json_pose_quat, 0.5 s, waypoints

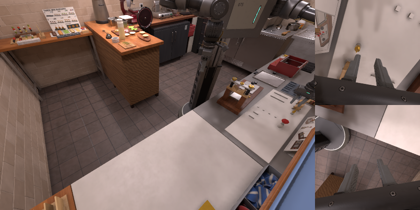R 432 -350 1182, 0 0 -100, 89 -45 0, 42. L 570 318 954, -1 0 -100, -76 -65 1, 31. Base. Camera 1112 -696 1580, -70 8 -71, 10 99 0
{"right": {"position": [0.432, -0.350, 1.182], "rotation": [0.001, -0.850, -0.526, -0.001], "gripper": 0.042}, "left": {"position": [0.570, 0.318, 0.954], "rotation": [0.002, 0.908, -0.420, -0.003], "gripper": 0.031}, "base": [0.000, 0.000, 0.000]}

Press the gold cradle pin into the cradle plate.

{"left": {"position": [0.592, 0.334, 0.945], "rotation": [0.000, 0.908, -0.419, 0.000]}}
